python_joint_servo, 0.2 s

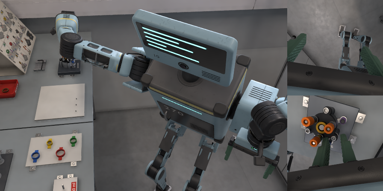R joints 147 65 72 73 84 97 62, -4 -782 84, 20 3 -98, -36 -93 -10, 22. L joints 31 128 30 129 -43 85 -133, 319 292 244, 0 0 -100, 0 -100 0, 110. Torso joints 367. Base. Camera 909 260 951, -65 -38 -66, -53 85 3
right.servo_j([2.569, 1.137, 1.251, 1.269, 1.461, 1.690, 1.089])
right.gripper.move(0.022)
left.servo_j([0.535, 2.237, 0.516, 2.254, -0.748, 1.489, -2.316])
left.gripper.move(0.110)
torso.move(0.367)
base.move(0.000, 0.000, 0.000)

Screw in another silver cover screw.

right.servo_j([2.584, 1.139, 1.248, 1.259, 1.450, 1.686, 0.663])
right.gripper.move(0.019)
